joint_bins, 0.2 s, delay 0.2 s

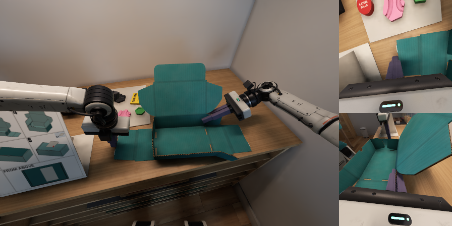R joints 58 43 -67 62 -49 79 -86, 509 -154 44, -13 86 -49, 99 7 -14, 3. L joints 96 43 -113 119 -103 82 82, 402 223 22, 9 20 -98, 9 -98 -20, 0. Torso joints 328. Base. Head 0 49. Camera 148 0 494, 66 0 -75, 0 -100 0

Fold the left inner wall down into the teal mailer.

128 128 128 128 128 128 128 0 132 130 132 127 139 126 88 0 128 128 128 128 128 128
